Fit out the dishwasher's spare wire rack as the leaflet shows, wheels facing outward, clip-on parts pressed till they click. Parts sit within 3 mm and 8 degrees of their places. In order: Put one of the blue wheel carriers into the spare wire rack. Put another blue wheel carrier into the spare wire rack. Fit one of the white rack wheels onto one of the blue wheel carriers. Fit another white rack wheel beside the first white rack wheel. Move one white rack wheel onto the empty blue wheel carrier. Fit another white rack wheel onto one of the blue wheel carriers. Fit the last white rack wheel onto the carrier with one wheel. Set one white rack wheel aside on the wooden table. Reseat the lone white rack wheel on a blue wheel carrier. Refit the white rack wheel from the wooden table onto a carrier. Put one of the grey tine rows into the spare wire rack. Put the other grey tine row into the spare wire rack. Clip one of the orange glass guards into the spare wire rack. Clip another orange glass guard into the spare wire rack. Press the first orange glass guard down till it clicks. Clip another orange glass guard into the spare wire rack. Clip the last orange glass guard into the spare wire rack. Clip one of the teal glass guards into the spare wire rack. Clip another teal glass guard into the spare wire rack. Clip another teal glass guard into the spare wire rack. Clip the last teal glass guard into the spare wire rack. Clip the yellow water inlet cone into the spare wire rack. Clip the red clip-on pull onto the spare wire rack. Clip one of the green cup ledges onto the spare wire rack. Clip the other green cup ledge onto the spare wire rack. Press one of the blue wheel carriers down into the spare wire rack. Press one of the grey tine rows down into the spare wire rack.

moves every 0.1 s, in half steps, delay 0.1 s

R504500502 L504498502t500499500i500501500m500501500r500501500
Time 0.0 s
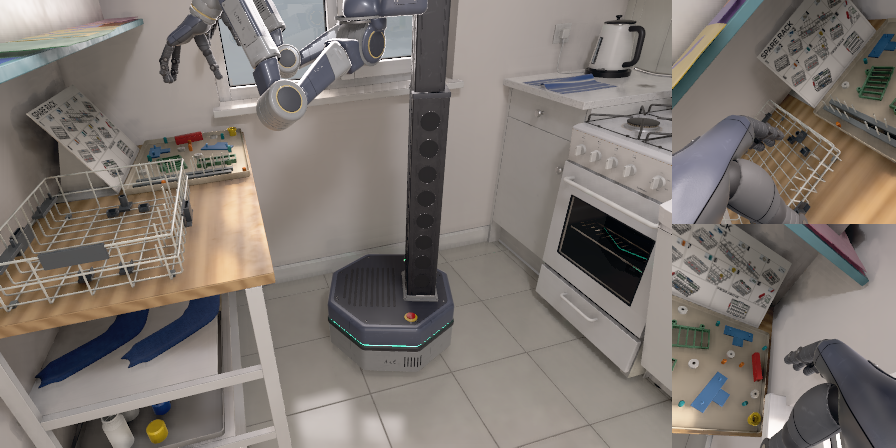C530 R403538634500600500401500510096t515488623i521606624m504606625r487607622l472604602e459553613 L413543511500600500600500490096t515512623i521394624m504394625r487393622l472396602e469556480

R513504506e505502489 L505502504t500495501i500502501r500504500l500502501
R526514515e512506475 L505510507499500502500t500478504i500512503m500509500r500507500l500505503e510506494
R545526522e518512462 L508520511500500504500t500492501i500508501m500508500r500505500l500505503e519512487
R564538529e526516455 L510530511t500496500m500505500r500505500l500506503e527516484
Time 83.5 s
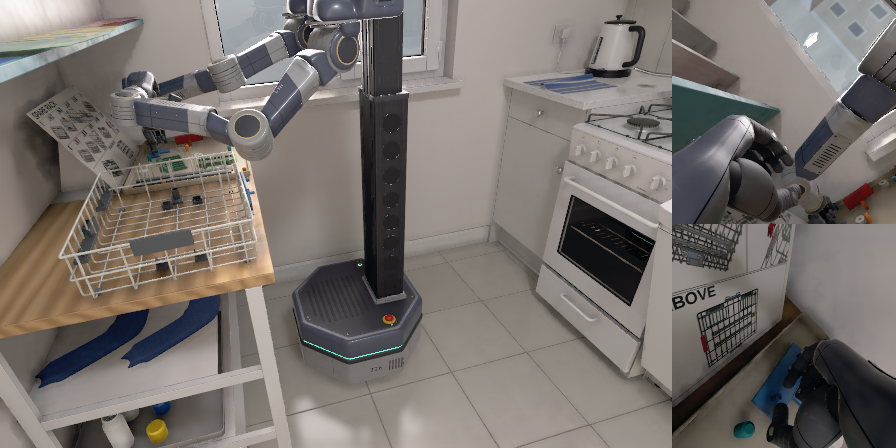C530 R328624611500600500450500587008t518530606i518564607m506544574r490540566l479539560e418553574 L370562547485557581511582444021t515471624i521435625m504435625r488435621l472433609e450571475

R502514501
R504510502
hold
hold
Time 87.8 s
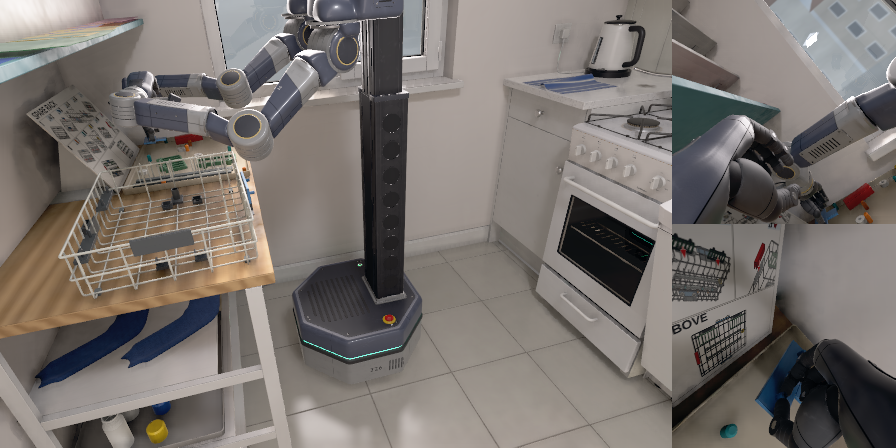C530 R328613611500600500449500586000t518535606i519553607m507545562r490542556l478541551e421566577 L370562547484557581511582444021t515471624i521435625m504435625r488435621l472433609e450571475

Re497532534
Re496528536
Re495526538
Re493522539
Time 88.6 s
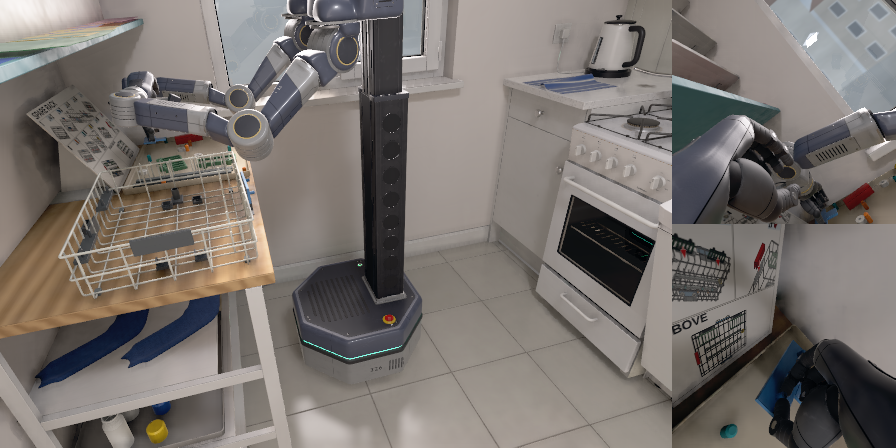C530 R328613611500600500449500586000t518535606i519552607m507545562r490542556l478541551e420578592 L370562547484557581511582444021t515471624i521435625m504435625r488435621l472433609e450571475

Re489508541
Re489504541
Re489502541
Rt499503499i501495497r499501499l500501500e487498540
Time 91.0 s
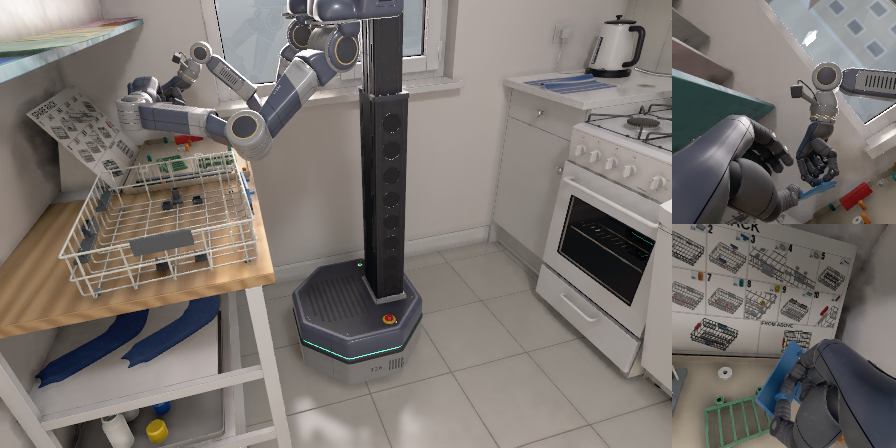C530 R358587594492593464401498516000t517535606i519552607m507545562r489543556l478542551e438599618 L369567555485557581511582444021t515471624i521435625m504435625r488435621l472433609e448573479

R543480461489470508500 L498506508
R543482461490470506500 L500504509
R543480461490470506500 L502504510
R544480464488470507500 L502504510
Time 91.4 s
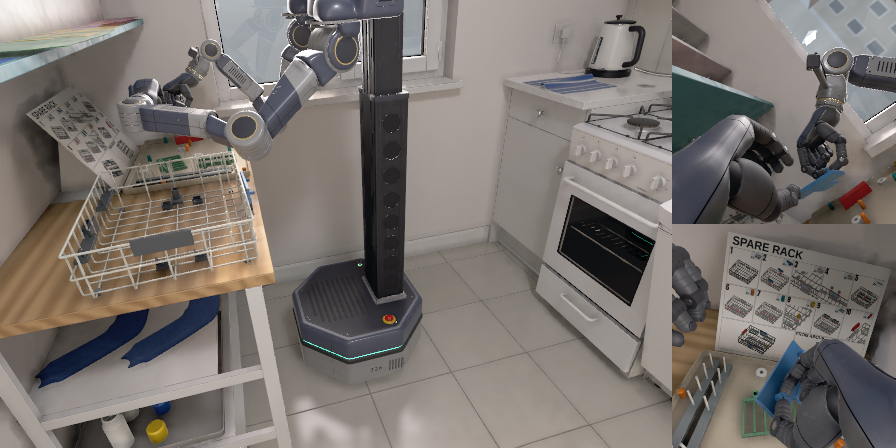C530 R367583585496589455400492495000t517535606i519552607m507545562r489543556l478542551e442601618 L368568557485557581511582444021t515471624i521435625m504435625r488435621l472433609e448573480

R544480464488472507500 L503506508
R537482469490478506500t500504498 L503504508
R527488475494482504500t501503499 L502502505
R515494487496490503500
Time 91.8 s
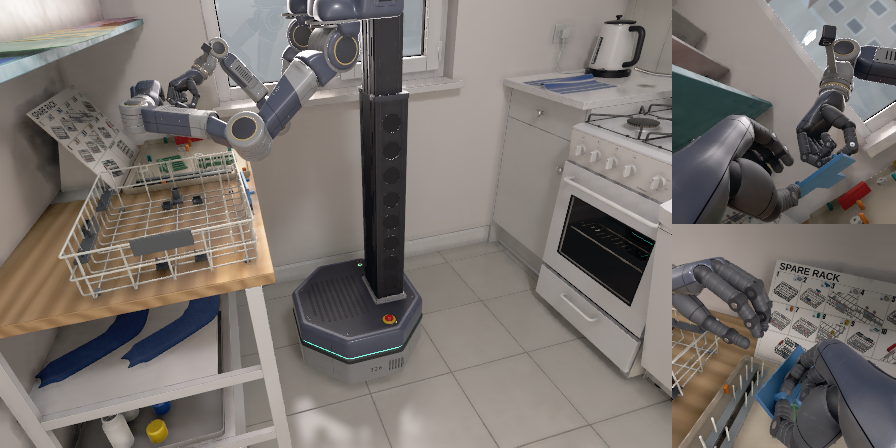C530 R376579577500586448404486476000t517535606i519552607m507545562r489543556l478542551e445603618 L368569559485557581511582444021t515471624i521435625m504435625r488435621l472433609e448574481

Rt501505498i501497499 L502500501
Rt501506498i501497499
Rt501507497i501496498
Rt501508497i501494497
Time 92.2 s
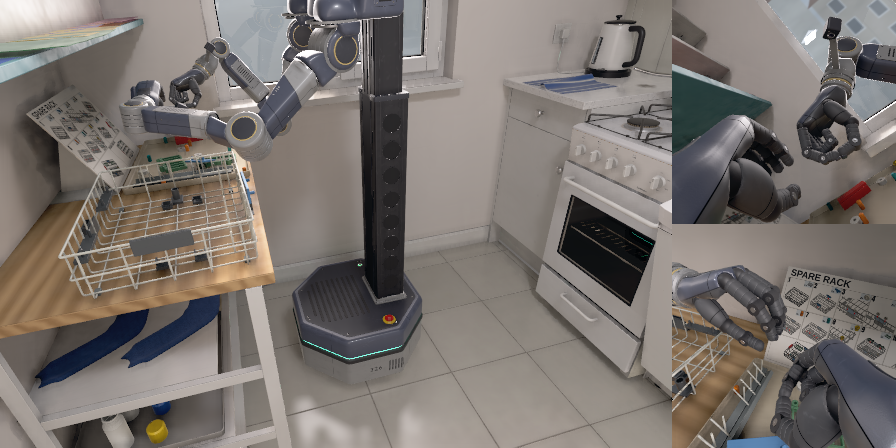C530 R378578575502585447405484472000t518538605i520549606m507545562r489543556l478542551e446603618 L368570559484557581511582444021t515471624i521435625m504435625r488435621l472433609e448574482

Rt501508496
R504504497503498499500m500500501r500500501 L503498499
R504512495507492499500t501504498i501499498m500499504r500500503l500499501 L503496495
R504522491513486500500t500497500i499508500m500499510r500498507l501499504 L505490489
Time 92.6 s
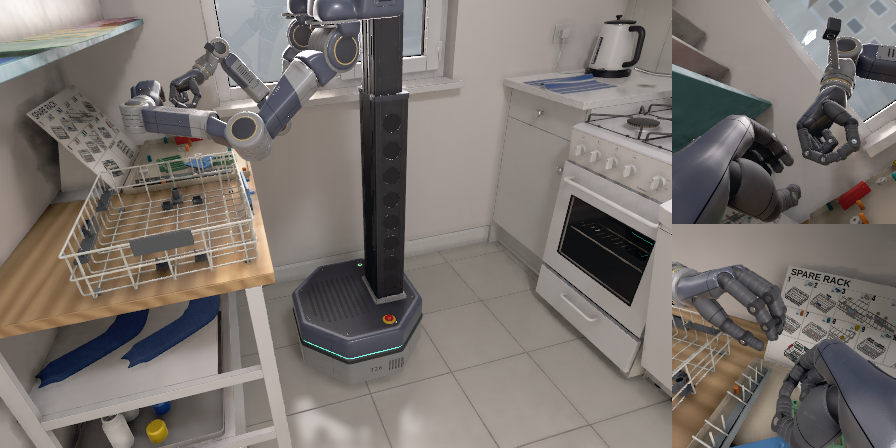C530 R378579575502585448405485471000t517539605i520549607m507545562r490543556l478542551e445603618 L368570559485557581511582444021t515471624i521435625m504435625r488435621l472433609e448574482

R506534487518480500500t500494501i498512501m500499507r500498505l501498505 L505486485
R509542482521474499500i498509502m500500506r500499503l501498506 L506486483
R509542482522474500500t500491502i499509501r500500502 L506488483
R509542482522474500500t500493502i499507500l500499503 L506486483
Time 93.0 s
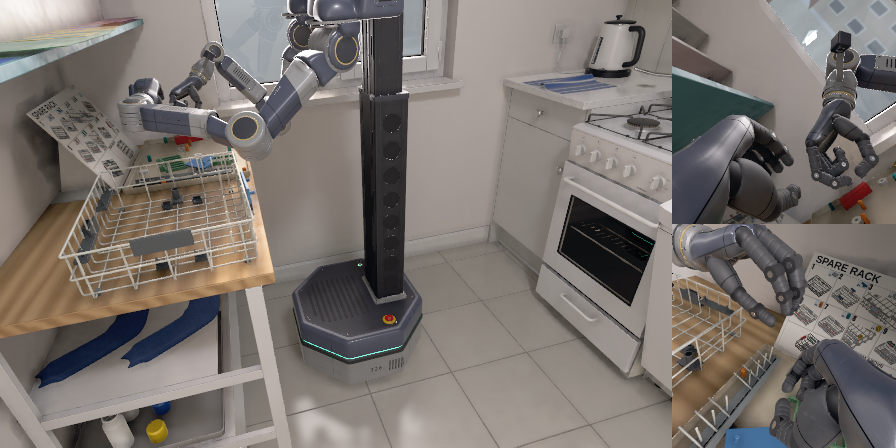C530 R379586573510591460411490456002t517534606i518559607m507543571r490541562l479540556e444602618 L368567556484557581511582444021t515471624i521435625m504435625r488435621l472433609e448573480

R510542483522474500500t500492500i499509500m499500502r500500502 L506484483
R510542483522474500500r500500502 L506486483
R510542483522476500500t499492500i499507500 L506486483
R510542485522476500500t499494500i499505500 L507486481e502488486
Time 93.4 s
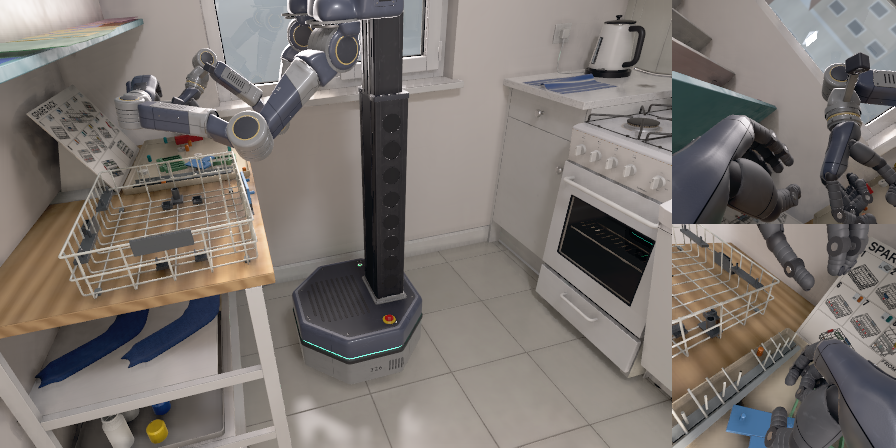C530 R381596569517596478421500438016t517525607i517569608m506543574r490541565l478539559e443602617 L369565552484557581511582444021t515471624i521435625m504435625r488435621l472433609e449573478

R511542486522474500500t498492501i499508500r500499501 L507486481
R511538487521476499500t499495500 L506488483
R508530488518482500500t499494502i499506502 L503490488
R503520493511488501500i499503503 L503494493
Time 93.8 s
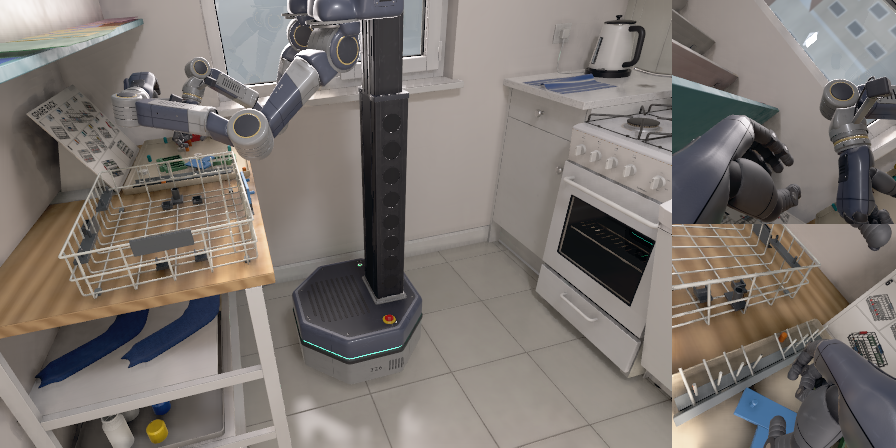C530 R383605567520598498434512426028t516517607i516577608m506543574r490540566l479539559e441601617 L370562548484557581511582444021t515471624i521435625m504435625r488435621l472433609e450571475

hold
hold
hold
hold
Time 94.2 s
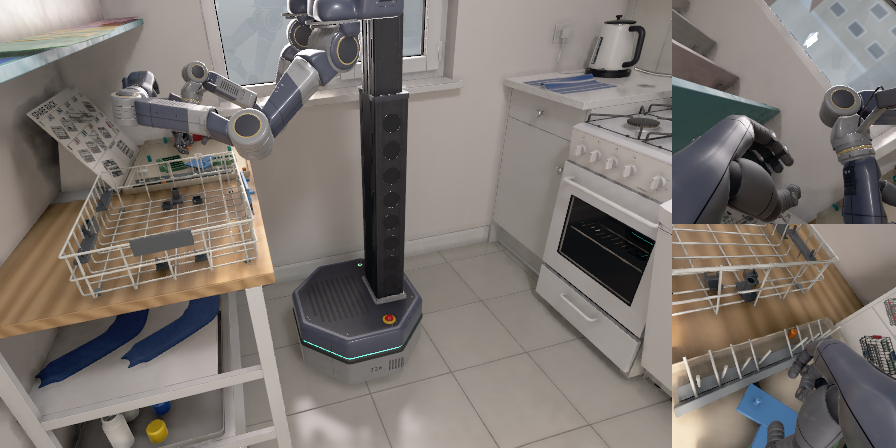C530 R384608566519598504438515423033t515513609i515580611m506543574r490540566l479539559e440600616 L370561547484557581511582444021t515471624i521435625m504435625r488435621l472433609e450571475

L502498501
Rt500499503i500502504m500500503
Rt501493510i502510511m499503520
Rt501485514i503519513m499524542
Rt498479510i507518509m500547544
Rt500484504i506512502m501551528
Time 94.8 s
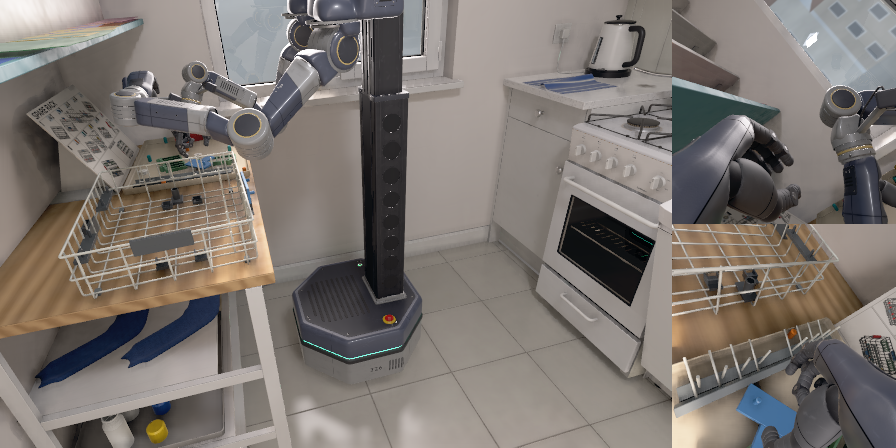C530 R383608566519598504438515423049t516505619i516593622m505547598r490540566l479539559e440600616 L370561547485557581511582444021t515471624i521435625m504435625r488435621l472433609e450571475

Rt500490500i504505500m501536509
Ri502502500m501521501
hold
hold
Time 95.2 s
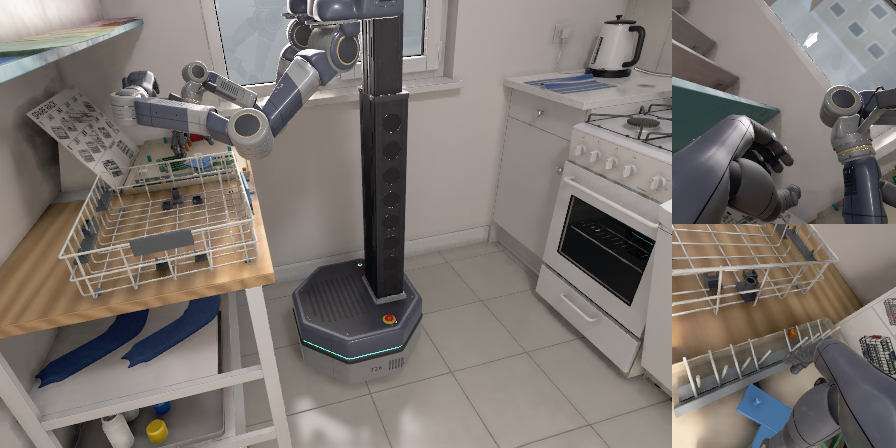C530 R384608566519598504438515423096t516488623i523605625m506601626r490540566l479539559e440600616 L370561547484557581511582444021t515471624i521435625m504435625r488435621l472433609e450571475

R504504500502500501500t499503501i501496501m500497500
R505508498504502502500t499509502i501492501m500491500
R508510497505502504500t499515501i500490500m500489500
R508512497505502507500m500489500
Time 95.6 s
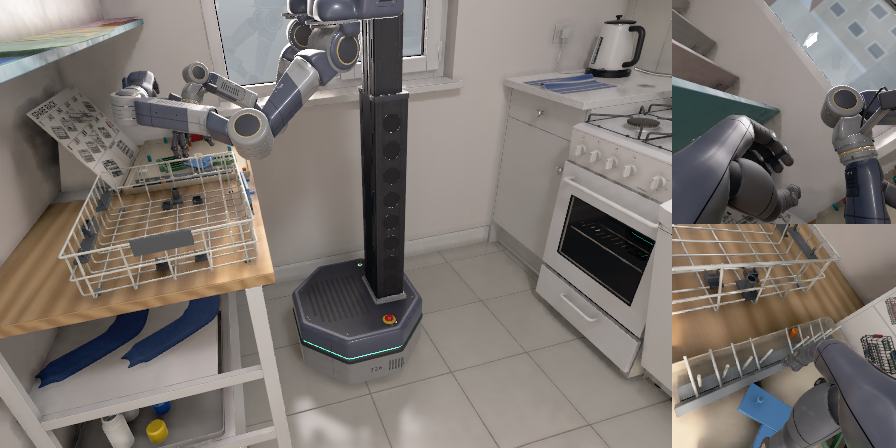C530 R384609566519598505438516424093t515491624i524598627m506601626r490540566l479539559e441601616 L370561547484557581511582444021t515471624i521435625m504435625r488435621l472433609e450571475

R508514497505502507500t500509499i500497498m500488500
R507516499505502504500t500510500i500493499m500488500
R506516501t500511500i500489500m500488500
R505516503t500505500i500489500m500495500
